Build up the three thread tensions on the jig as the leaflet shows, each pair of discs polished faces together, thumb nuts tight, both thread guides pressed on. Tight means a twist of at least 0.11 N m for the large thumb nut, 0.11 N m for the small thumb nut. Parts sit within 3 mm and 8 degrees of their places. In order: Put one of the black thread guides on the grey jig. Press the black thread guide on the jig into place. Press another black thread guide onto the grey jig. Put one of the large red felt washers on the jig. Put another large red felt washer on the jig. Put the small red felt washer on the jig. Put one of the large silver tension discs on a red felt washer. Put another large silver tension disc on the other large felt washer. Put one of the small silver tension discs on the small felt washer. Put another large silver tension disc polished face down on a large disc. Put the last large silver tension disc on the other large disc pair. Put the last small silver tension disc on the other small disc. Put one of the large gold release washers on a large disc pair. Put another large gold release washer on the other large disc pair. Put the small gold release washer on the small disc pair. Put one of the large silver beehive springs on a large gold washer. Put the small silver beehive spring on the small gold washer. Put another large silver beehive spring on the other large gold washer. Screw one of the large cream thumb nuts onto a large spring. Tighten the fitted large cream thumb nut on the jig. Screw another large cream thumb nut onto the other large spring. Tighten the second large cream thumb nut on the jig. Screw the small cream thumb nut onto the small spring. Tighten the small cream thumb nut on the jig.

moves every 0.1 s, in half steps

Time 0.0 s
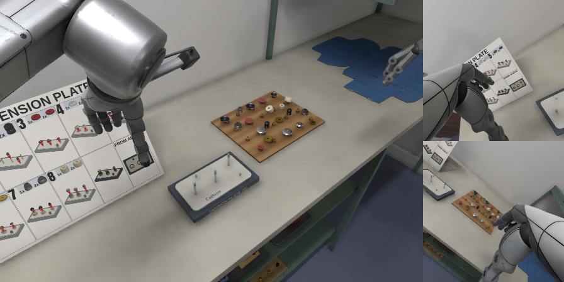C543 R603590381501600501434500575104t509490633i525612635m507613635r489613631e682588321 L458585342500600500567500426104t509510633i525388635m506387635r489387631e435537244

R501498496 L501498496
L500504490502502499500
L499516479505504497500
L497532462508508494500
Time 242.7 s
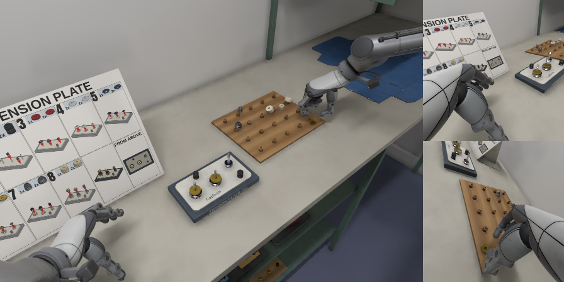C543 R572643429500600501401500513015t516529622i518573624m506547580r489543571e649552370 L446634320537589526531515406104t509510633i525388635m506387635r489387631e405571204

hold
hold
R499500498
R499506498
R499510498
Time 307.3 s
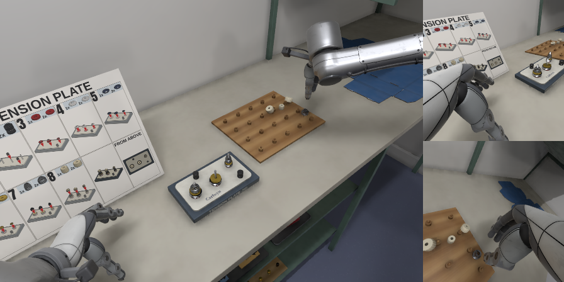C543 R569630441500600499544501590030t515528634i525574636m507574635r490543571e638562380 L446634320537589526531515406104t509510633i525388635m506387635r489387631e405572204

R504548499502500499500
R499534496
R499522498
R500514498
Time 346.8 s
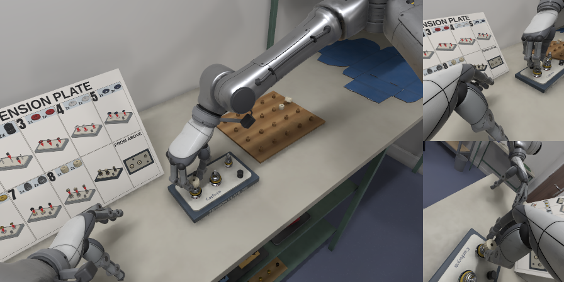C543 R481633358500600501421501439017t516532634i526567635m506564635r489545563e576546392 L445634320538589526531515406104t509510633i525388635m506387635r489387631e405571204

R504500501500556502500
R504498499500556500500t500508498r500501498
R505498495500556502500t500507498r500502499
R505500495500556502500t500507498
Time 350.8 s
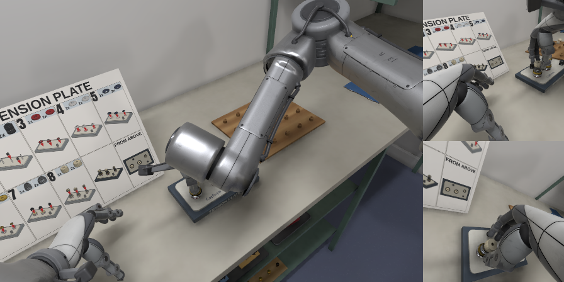C543 R481633358501600500496500600035t514525634i526576635m506577635r489544570e548560387 L445634320538589526531515406104t509510633i525388635m506387635r489387631e405572204

R502500499500464500500m501499500
R502500499500442500500e547490517
R504498501500426500500
R504496501500416502500
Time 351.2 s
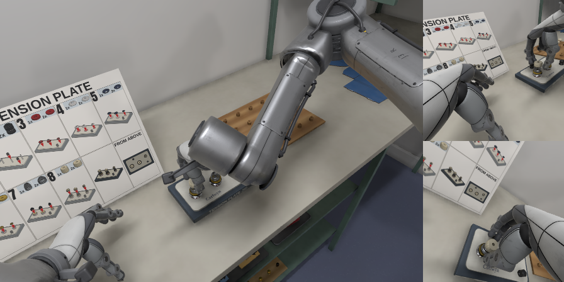C543 R481633357502600501454500589034t514525634i526576635m507576635r489544571e556558390 L445634320538589526531515406104t509510633i525388635m506387635r489387631e405572204

R504496501500414502500e587492523
R506498501500414502500
R504496501498414501500
R504498501498414501500e576486508
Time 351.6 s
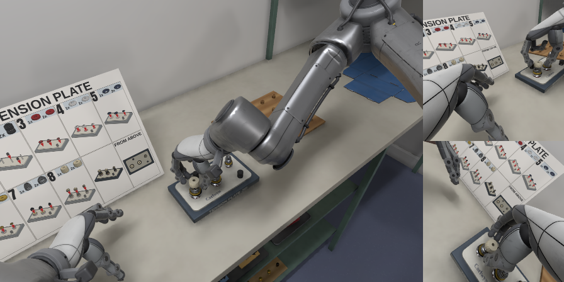C543 R481633357501600502411501546034t514525634i526576635m507576635r489544571e573556393 L445634320538589526531515406104t509510633i525388635m506387635r489387631e405572204

R502498500498414501500
R502498500498414501500
R502498500498416501500e512444491
R502498500498426501500
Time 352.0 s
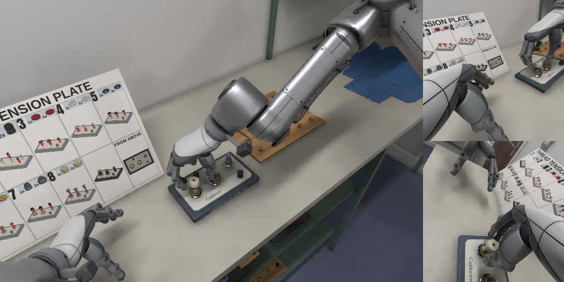C543 R481633357501600502401501487034t514525634i526576635m507576635r489544571e581548393 L445634320537589526531515406104t509510633i525388635m506387635r489387631e405572204

R500498500498436501500
R500498498498442501500
R499496506500456502500e424394449
R499494506502472500500e459456474
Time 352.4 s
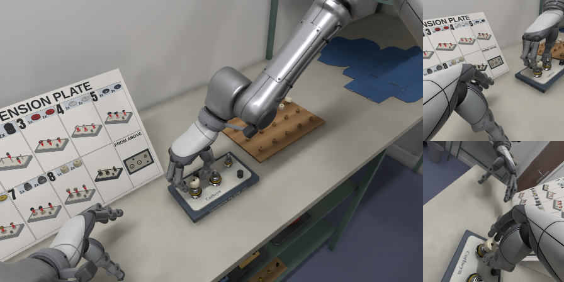C543 R481633358499600501412499452034t514525634i526576635m507576635r489544571e571529385 L445634320538589526531515406104t509510633i525388635m506387635r489387631e405572204

R503498497500478498500
R505498495500476498500
R506498501500476500500
R504498499500476500500
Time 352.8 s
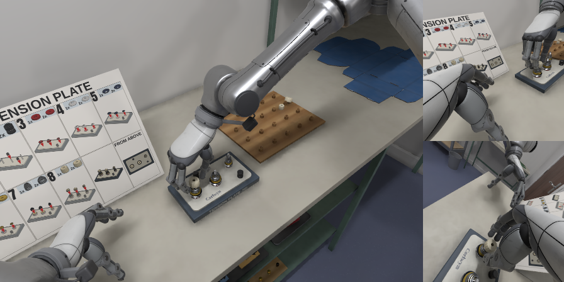C543 R481633358499600501421500438034t514525634i526576635m507576635r489544571e573536388 L446634320537589526531515406104t509510633i525388635m506387635r489387631e405572204

R502498499500476500500
R500500498500460498500
R500500498500436498500
R502500499498420500500
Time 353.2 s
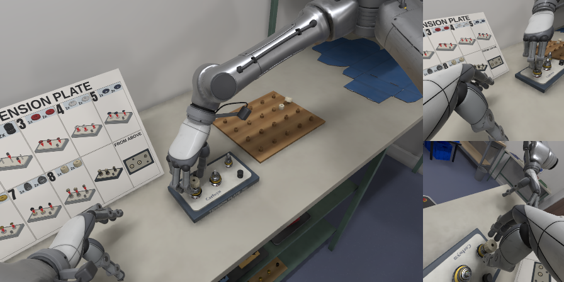C543 R481633357499600501448500415034t514525634i526576635m507576635r489544571e573548392 L445634320537589526531515406104t509510633i525388635m506387635r489387631e405572204

R502498500498414500500e440560500
R502498500500414498500
R500498498500414498500
R501500496500416498500e419526479
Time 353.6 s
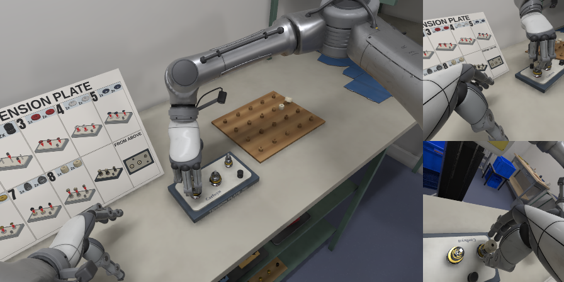C543 R482633357498600499506499400034t514525634i526576635m507576635r489544571e561558391 L445634320537589526531515406104t509510633i525388635m506387635r489387631e405572204

R500500498502416499500
R500498500502428499500
R500500498502446499500
R502500499502468499500
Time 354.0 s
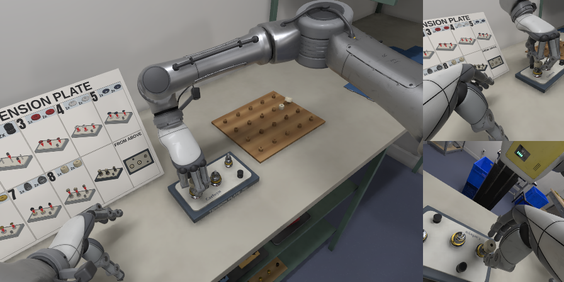C543 R481633357498600498550500414034t514525634i526576635m507576635r489544571e549561387 L445634320538589526531515406104t509510633i525388635m506387635r489387631e405572204

R502500500e480498491
hold
hold
hold
hold
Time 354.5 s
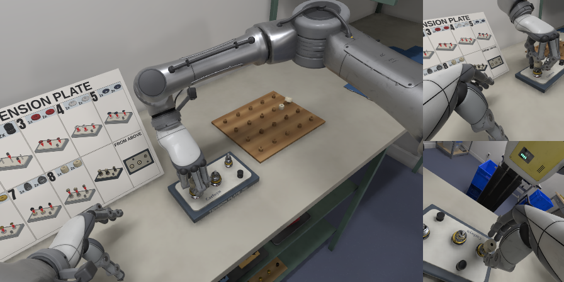C543 R481633357499600499552500415034t514525634i526576635m507576635r489544571e547560386 L445634320538589526531515406104t509510633i525388635m506387635r489387631e405572204

hold
R506500501
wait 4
Rt500501500i500499500m500498500
Rt501504500i500495500m500495500
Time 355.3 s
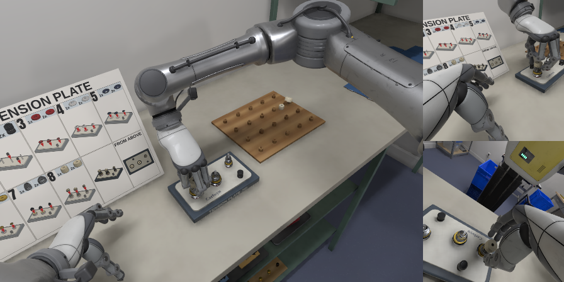C543 R482633357499600499552500415034t514526634i526576635m507576635r489544571e547560386 L445634320538589526531515406104t509510633i525388635m506387635r489387631e405572204

Rm500495500
Rt501504500i500495500m500495500
Rt501504500i500495500m500495500
Ri500495500m500495500
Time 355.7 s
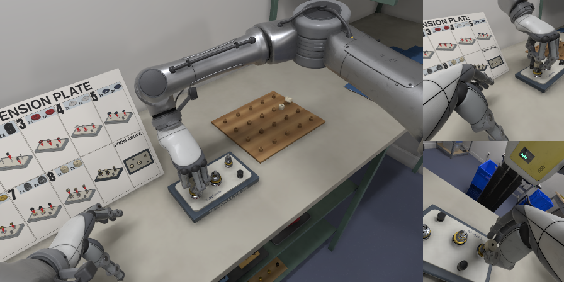C543 R482633357499600499552500415023t515530634i526570635m507569635r489544571e547560386 L445634320538589526531515406104t509510633i525388635m506387635r489387631e405572204

Rt500501500i500495500m500495500
Rt500498500i500495500m500499500
Rt500501500i500499500m499498499
Rt501507498i499499499m499497498r500500499
R502500500500502500500t501509498i499497498m499496498r500500497
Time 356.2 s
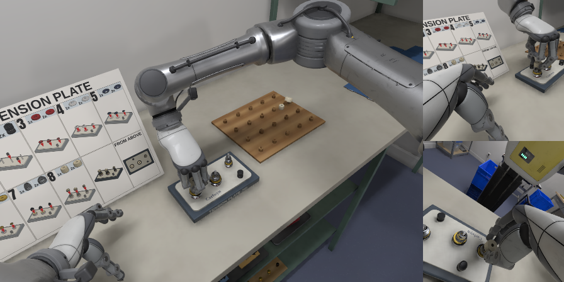C543 R482633357499600499552500415020t515530634i526566636m507567635r489544571e547560386 L445634320538589526531515406104t509510633i525388635m506387635r489387631e405572204

R502500499500512500500t500506499i499497499
R502498499500524500500t500505499m500496499r500500497
R502498499500538500500t500505499r500500497
R504498499500548500500t500505499r500500497e534492512
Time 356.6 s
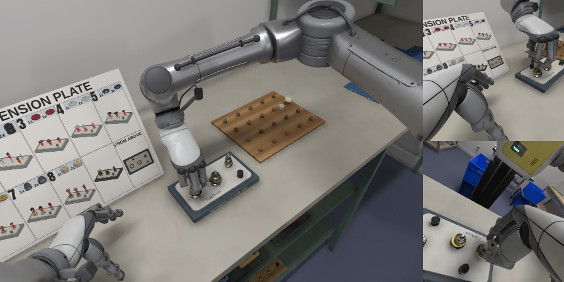C543 R482633357499600500542500409019t515531634i525566635m506566635r489544567e551560388 L445634320538589526531515406104t509510633i525388635m506387635r489387631e405572204

R504498501500552502500
R504498501500554502500t500506499r500501498
R504498501500554502500t500507498i500497499r500501498
R502498500500554500500t500508498m500495498r500501498e540490512
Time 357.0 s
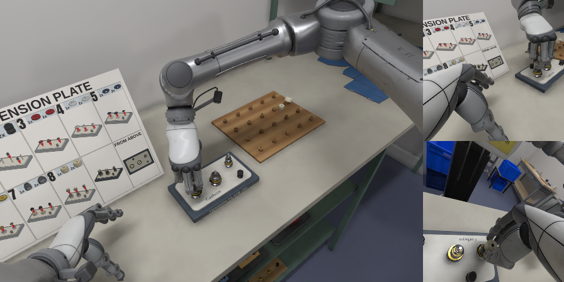C543 R481633357499600500501500400019t515531634i526566635m507566636r489544564e560558391 L445634320538589526531515406104t509510633i525388635m506387635r489387631e405572204

R502498500500554500500t500508498i499496499r500501498
R504498501500554502500t499508498r500501498e541478508
R504498499500554502500t499508498i499496499r500501498
R504498499500554502500t499508498r500501498
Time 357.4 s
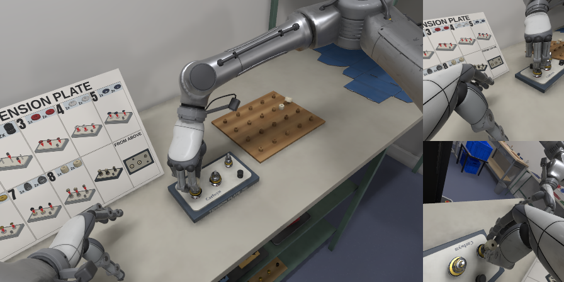C543 R481633357500600501463500407018t515532634i525565635m507566635r489546561e568553392 L445634320538589526531515406104t509510633i525388635m506387635r489387631e405571204

R504498499500552502500t499508498e533468500
R506498501500554502500t499508498
R504498501502554500500t499508498
R504498501502552500500t499507499e508440485
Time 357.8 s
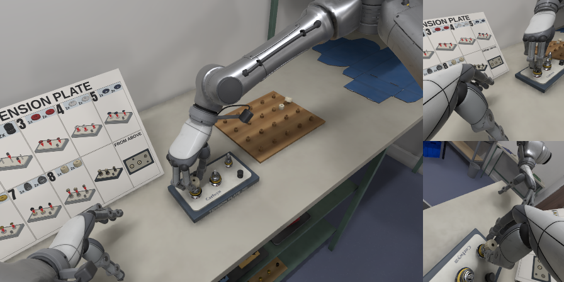C543 R481633357500600501431500428018t516532634i526565635m507567636r489546560e574545391 L445634320538589526531515406104t509510633i525388635m506387635r489387631e405571204

R504498501501548502500t499507499
R503498503501546502500t499507499
R504498501500542500500t498507498e502474490
R505500497500542500500t498506498
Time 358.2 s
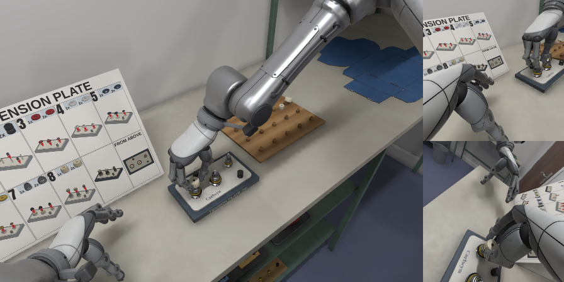C543 R481633357500600501411501454018t516532634i526566635m507567636r489546560e574533387 L445634319538589526531515406104t509510633i525388635m506387635r489387631e405572204

R506500499500546502500t498507498
R506500499501550502500t498507498
R506500499501554502500t498507498
R504498501501554502500t498506498m500493497
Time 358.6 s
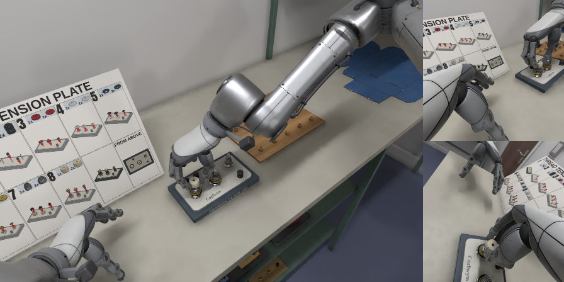C543 R481633357500600501401501487018t516533634i526566636m507568636r489546560e582548393 L445634320537589526531515406104t509510633i525388635m506387635r489387631e405572204

R504498501500554502500t498506498
R504498501500554502500t498505499
R504498501502554500500t497505498e477526503
R504498499502554500500t497505498
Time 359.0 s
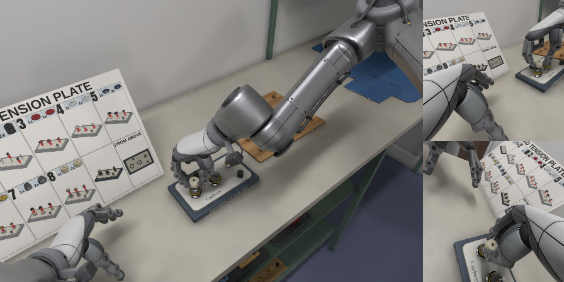C543 R481633358500600500403500525018t516533634i526566636m507568636r489546560e581557394 L445634320538589526531515406104t509510633i525388635m506387635r489387631e405572204

R504500499502554500500t497505498
R504500501502554499500t497506499
R504500501502554499500t497505499e446508493
R504500501502556499500t497506499
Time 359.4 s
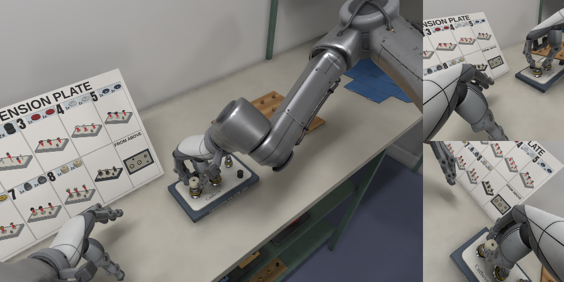C543 R481633358500600500420500560018t516533634i526566635m507567636r489546560e573560394 L445634320538589526531515406104t509510633i525388635m506387635r489387631e405572204

R504500501500556498500t497506499
R504498499500554498500t497506499
R504498499502554499500t497506499e440498486
R506498499502554499500t497506498e439486481
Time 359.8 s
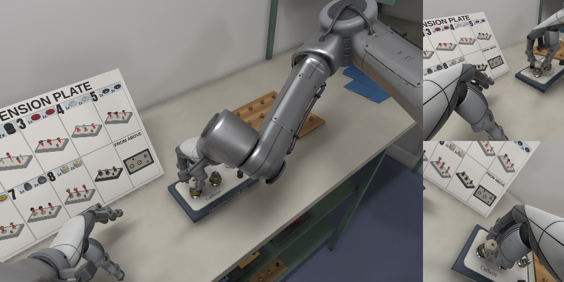C543 R481633358500600500449500586018t516532634i526566635m507567635r489546560e562561392 L445634320538589526531515406104t509510633i525388635m506387635r489387631e405572204

R506498499502554499500t497506498
R504498499502554499500t497506498i499496499
R504498499502552499500t497506499e447502481
R504498499500542498500t497506499
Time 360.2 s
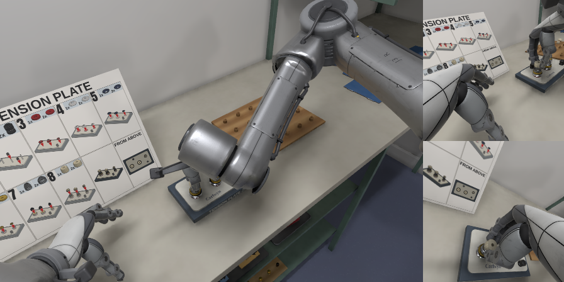C543 R481633358500600500484500599018t516532634i526566636m507567635r489546560e552560388 L445634320538589526531515406104t509510633i525388635m506387635r489387631e405572204

R504498499500528498500t497506499
R504498499500514498500t497507498i500497499
Rt497506498
Rt497506498
